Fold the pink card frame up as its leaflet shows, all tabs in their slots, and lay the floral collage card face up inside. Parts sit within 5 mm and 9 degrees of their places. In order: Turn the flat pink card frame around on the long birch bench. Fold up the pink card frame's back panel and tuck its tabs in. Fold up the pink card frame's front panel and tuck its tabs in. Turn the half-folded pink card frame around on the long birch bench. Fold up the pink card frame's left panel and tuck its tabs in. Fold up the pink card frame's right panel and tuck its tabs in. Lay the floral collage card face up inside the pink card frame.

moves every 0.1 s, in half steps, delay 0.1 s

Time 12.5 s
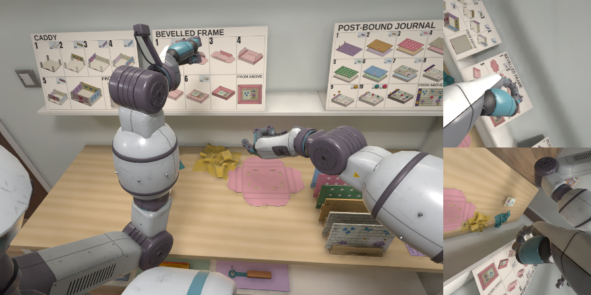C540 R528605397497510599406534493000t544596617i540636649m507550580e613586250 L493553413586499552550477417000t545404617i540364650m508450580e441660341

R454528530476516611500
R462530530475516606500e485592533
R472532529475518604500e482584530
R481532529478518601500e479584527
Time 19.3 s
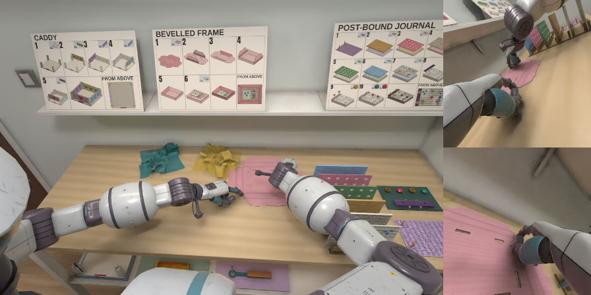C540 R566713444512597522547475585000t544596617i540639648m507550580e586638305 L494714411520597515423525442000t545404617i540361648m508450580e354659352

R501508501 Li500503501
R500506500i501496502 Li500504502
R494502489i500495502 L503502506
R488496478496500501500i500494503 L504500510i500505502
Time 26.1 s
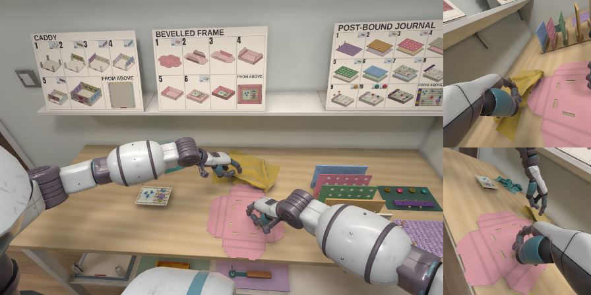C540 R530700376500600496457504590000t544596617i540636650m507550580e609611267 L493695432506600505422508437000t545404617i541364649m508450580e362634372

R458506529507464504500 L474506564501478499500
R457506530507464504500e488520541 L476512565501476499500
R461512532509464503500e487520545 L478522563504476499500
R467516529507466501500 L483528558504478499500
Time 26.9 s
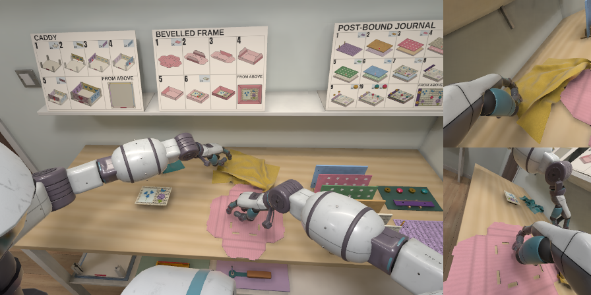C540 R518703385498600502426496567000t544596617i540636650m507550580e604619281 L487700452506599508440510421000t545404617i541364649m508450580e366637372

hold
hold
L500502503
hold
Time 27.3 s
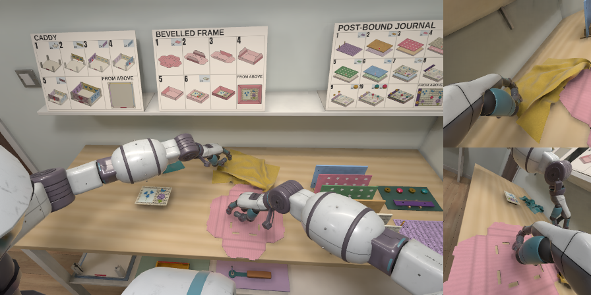C540 R518703385497600502426496567000t544596617i540636650m507550580e604619281 L487701452506599508440510421000t545404617i541364649m508450580e366637372

hold
L500500500500498500500
hold
hold
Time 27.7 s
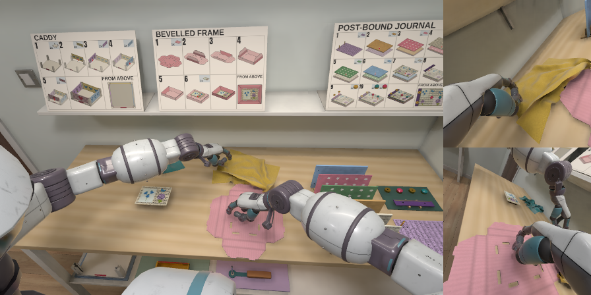C540 R518703385497600502426496567000t544596617i540636650m507550580e604619281 L487700452506599508440510420000t545404617i541364649m508450580e366637372

R500516500 L500526500
R499530499 L500548500e510514493
R501534496 L499556499
R504524499 L501538501
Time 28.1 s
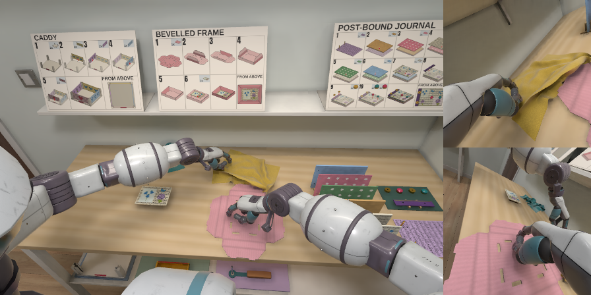C540 R518708385497600502426497567000t544596617i540636649m507550580e603621281 L487708452506599508440510420000t545404617i541364649m508450580e368639371

R506520497 L501528499
R504520496 L500518500
R503518497497500497500i500498501 L492510506
R501516499 L485508510i500501501
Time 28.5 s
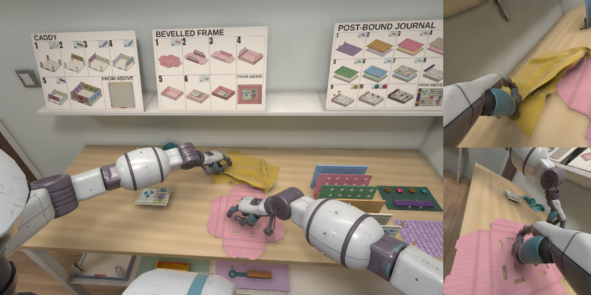C540 R518709384495600504426494567000t544596617i540639648m507550580e603621280 L487711452507599509440511421000t545404617i541363649m508450580e369641370

L475508517i499501501
R500514500i500495502 L466506520i498503502
Ri500495503 L459506525
Ri500494503 L455506529i498505502
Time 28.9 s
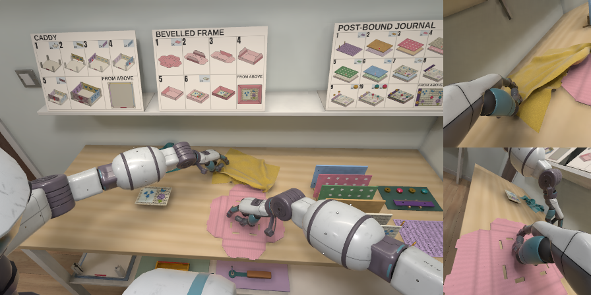C540 R518709384494600504426493567000t544596617i540640648m507550580e603621280 L481711456507599509440512421000t545404617i541361648m508450580e365640369

Ri500493503 L454506530i498506502e479482505
Ri500493503 L452506529i497506503
R501512501i500492504 L452506529
Ri499490504 L452506529i496505502
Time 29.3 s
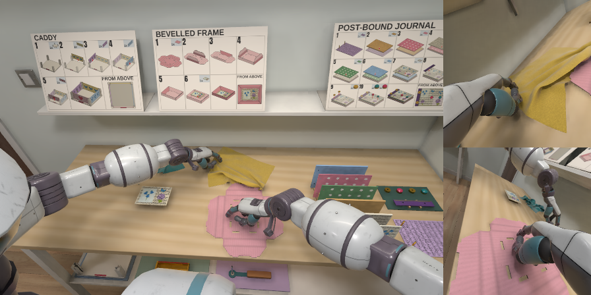C540 R518710385495600504426493567000t544596617i542643647m507550580e603621280 L472711461508599510440512421000t545404617i542362649m508450580e360638369

Ri499490504 L452506529i496506502
Ri498488505 L451508530i496506502
Ri498488505 L452508529
R503512500i497487505 L452508529
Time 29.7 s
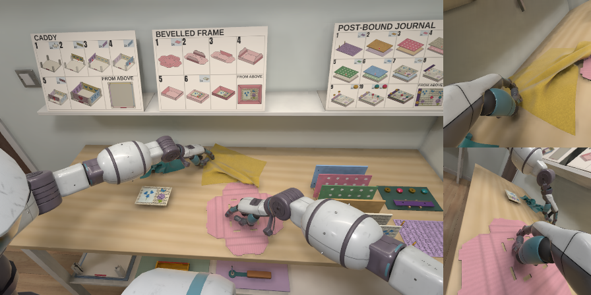C540 R518709385495600504426493567000t544596617i542642648m507550580e603621281 L463711466508599510440512421000t545404617i540364650m508450580e357636369

Ri497486505 L452508529
L452508529e487484504
Ri498486505 L454508528e489484506
Ri498485505 L458508526e492486503
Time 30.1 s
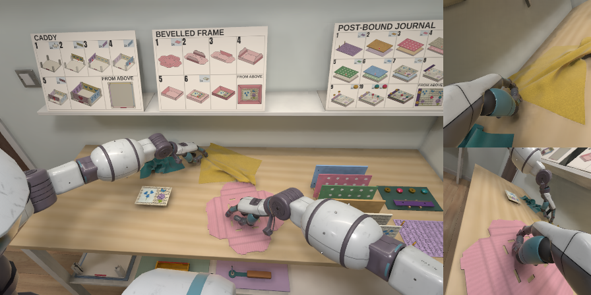C540 R517709385494600504426493567000t544596617i541640648m507550580e603621281 L455711471508599510440512421000t545404617i540364650m508450580e353634370

R504514499i498484505 L468508519
L475508515i497505501
Ri498484504
Li497504501
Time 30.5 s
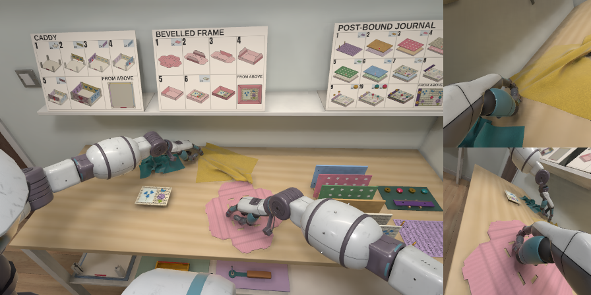C540 R517709385494600504426493567000t544596617i540637649m507550580e603621281 L451711473508599509439512421000t545404617i540364650m508450580e352633370

L496508504
Ri499485504
Ri499484505
hold
R506514497
R501504499 L496500504i497503502
R497492503 L494488503
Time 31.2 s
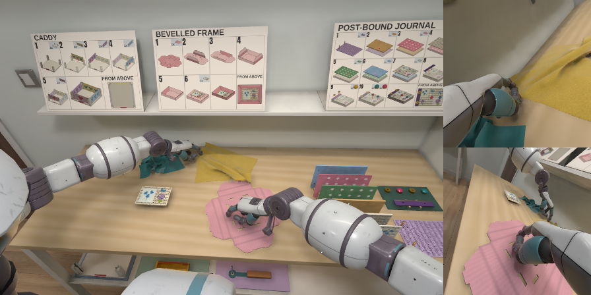C540 R517709385494600504426493567000t544596617i540634650m507550580e603621281 L451711474507599509440512421000t545404617i540365650m508450580e352633370

R499484504i499487504 L494472497
R500478503i499491502 L496456490i500499500
R504478496i499493502 L493452482i502497499
R507480493i501509498 L490460479
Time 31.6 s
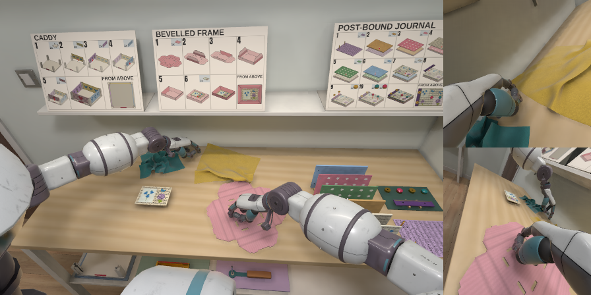C540 R517704386497600502426496567000t544596617i539620654m507550580e603620282 L449703472506599509440511421000t545404617i538366651m508450580e348630370

R506490494i501513497 L493480485i502498499
Li501499499
Ri501508497 L500504500
hold
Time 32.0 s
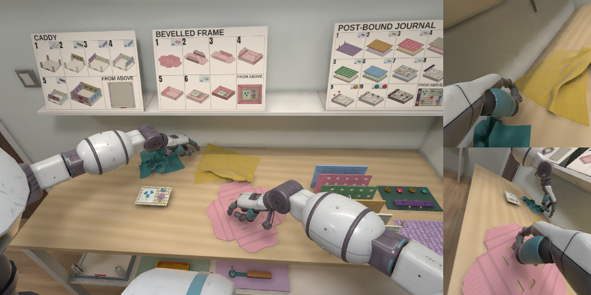C540 R518703385497600502426497567000t544596617i540633651m507550580e604619281 L448700470506599509440510420000t545404617i540364650m508450580e345629369

hold
hold
R500500497 L500502497
R499500496 L500502497
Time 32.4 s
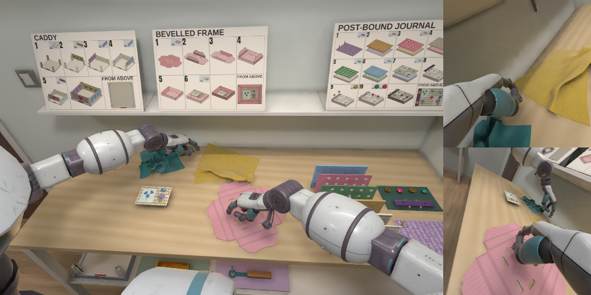C540 R518703385498600502426497567000t544596617i540636650m507550580e604619281 L448700470506599508440510420000t545404617i540364650m508450580e345629369

hold
hold
hold
R514488514500514500500 L501496459499506501500e473494491
R529476528501528501500 L504488418499510501500e452494481
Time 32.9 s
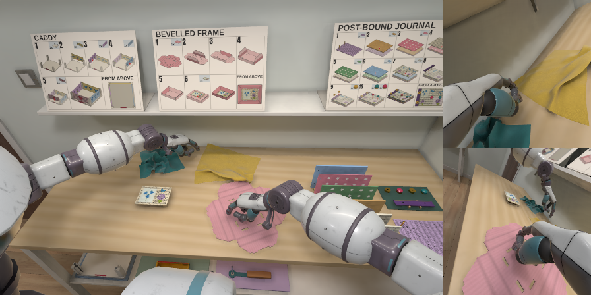C540 R518703385497600502426497567000t544596617i540636650m507550580e604619280 L448700470506599508440510421000t545404617i540364650m508450580e344628368

R533470538501534501500 L510486398499512501500e446496475
R529480539501536501500 L515488398497514503500
R522490549501536499500 L527496403496514501500
R518498556501536499500 L540502407496514501500
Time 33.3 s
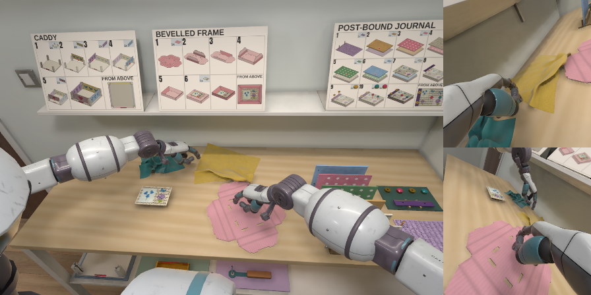C540 R524697393497600503445495583000t544596617i540636650m507550580e604619281 L450697449505600507433509426000t545404617i540364650m508450580e334628363

R514502558501536499500 L544508409496512501500
R512500559503536500500e483526529 L548506410496512501500e500508497
R509500559503536500500 L548504410497512503500
R511500561501536499500 L548506410497514503500
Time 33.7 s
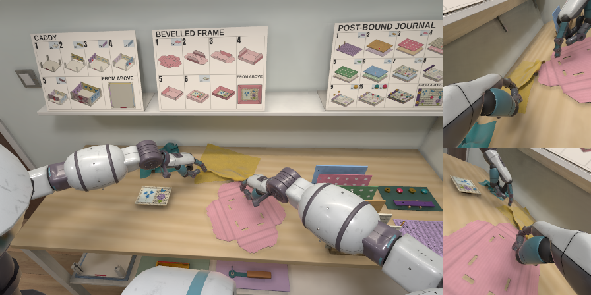C540 R527697403498600504465495593000t544596617i540636650m507550580e601623285 L458698433505600505428507431000t545404617i540364650m508450580e333631362

R507502562501536499500 L548508413496514501500
R507502565503536497500 L551514416496514501500
R504508562503536497500 L558524426497512503500e533520507
R505514555501534499500 L560534438497512503500
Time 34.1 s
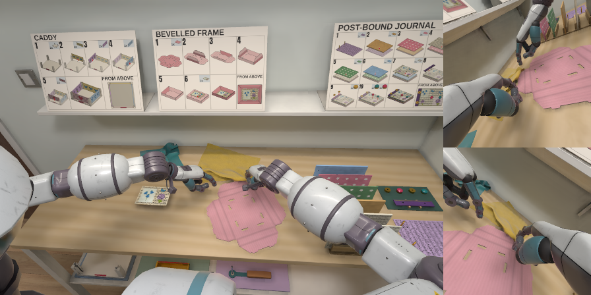C540 R529697418499600506493494600000t544596617i540636650m507550580e594632295 L469700413503600503421505439000t545404617i540364650m508450580e338635362

R503514534501522499500 L540524464
L517510486
hold
L499500499
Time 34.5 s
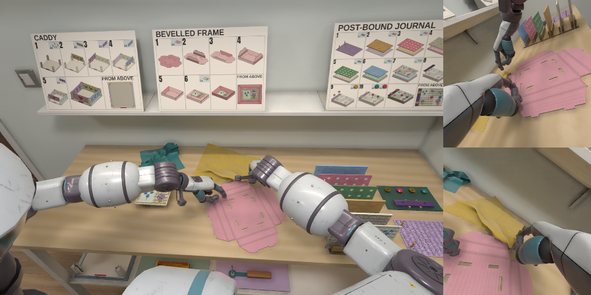C540 R530699424500600506506494600000t544596617i540636650m507550580e591636298 L477704406502600502418503443000t545404617i540364650m508450580e342637363

hold
hold
R500502503 L500502503
R500502503
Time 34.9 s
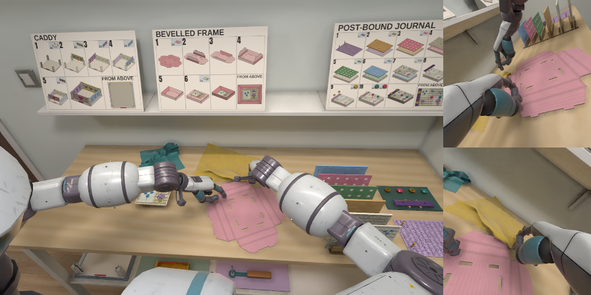C540 R530699424500600507506493600000t544596617i540636650m507550580e590636298 L476704406503600502418503443000t545404617i540364650m508450580e342638363

hold
hold
R490522499 L499514501
R483542497 L500528503
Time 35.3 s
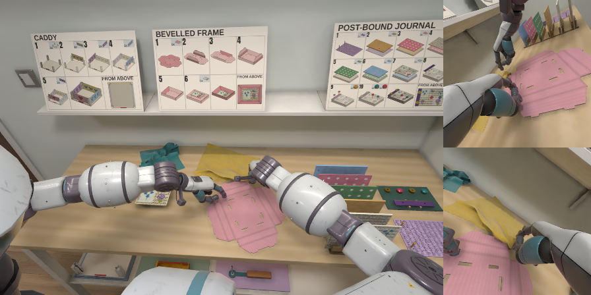C540 R530699424501600507506493600000t544596617i540636650m507550580e590637298 L476704406503600502418504443000t545404617i540364650m508450580e342638363

R483550497 L499534501
R492538500e492512500 L500526503
R497528497 L500518500
R500520497 L499518499
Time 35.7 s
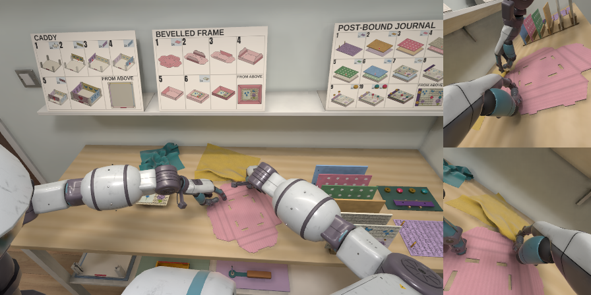C540 R527708424501600506506494600000t544596617i540636650m507550580e588640299 L476709407504600503418504443000t545404617i540364649m508450580e342640361

R506512503 L499518499
R514510508
R526510514
R531508516i499498501 Li501503502
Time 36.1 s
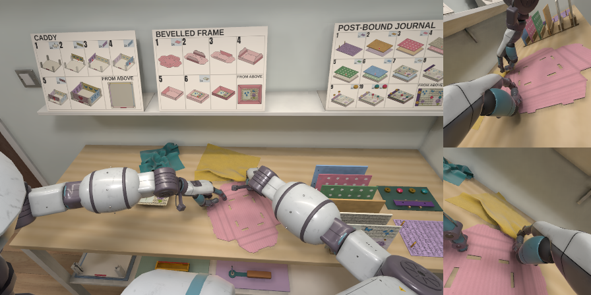C540 R528709424500600508505492600000t544596617i541638649m507550580e588640298 L476710406505600503418506443000t545404617i540362649m508450580e341641360

R537508519 Li501504502
R537508522i498497501
R536508523i497498501
R533510526 Li500506502
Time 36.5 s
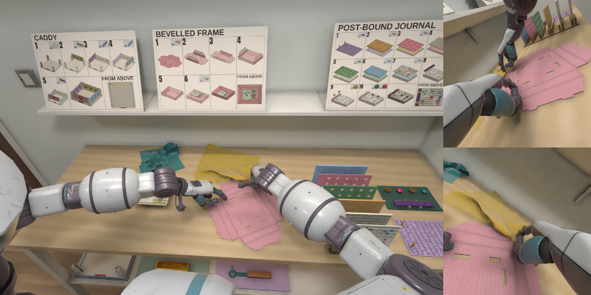C540 R534709428500600509505491600000t544596617i542636649m507550580e588639299 L476710407506600504418507443000t545404617i540360648m508450580e342641360

R529510531i496499501 Li500507503
R523510534 Li500508503
R518508536 Li500509503
R510510535
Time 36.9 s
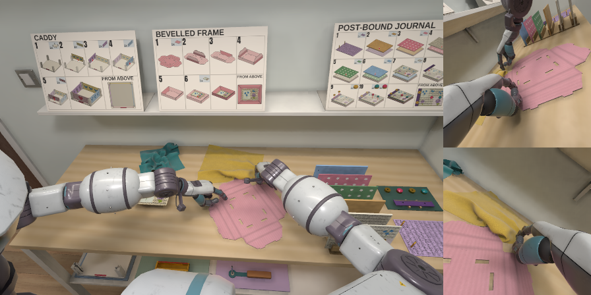C540 R538709433500600509504491600000t544596617i541634650m507550580e587638301 L476710407506600504418507442000t545404617i540360648m508450580e342641360

R506512525i497502499 Li500511504
Li500511504
Ri498504498 Li500512504
Ri498505499 Li500513505
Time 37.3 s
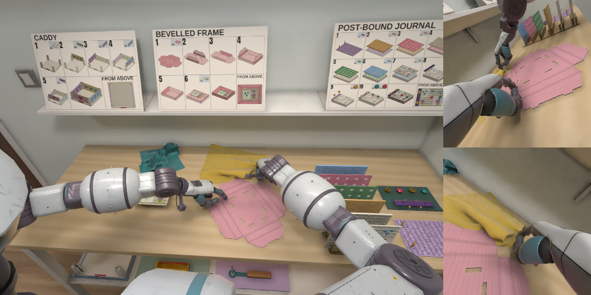C540 R539709437500600509505491599000t544596617i540633651m507550580e586639304 L476710407505600504419506442000t545404617i540360648m508450580e342641360

Ri498505499
Li500514505
hold
Ri499502499 Li500514505
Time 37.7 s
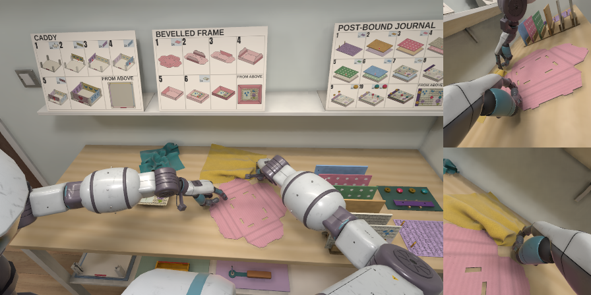C540 R539709437500600509505491599000t544596617i539637650m507550580e586639304 L477710407506600504419507442000t545404617i540362649m508450580e342641360

hold
R504514501 L494516497i500515505
R504518501e499496507 L493522496i500514504
R506520500i500502499 L493524496
R509522503i500501500 L494526497
R513522507 Li500517505
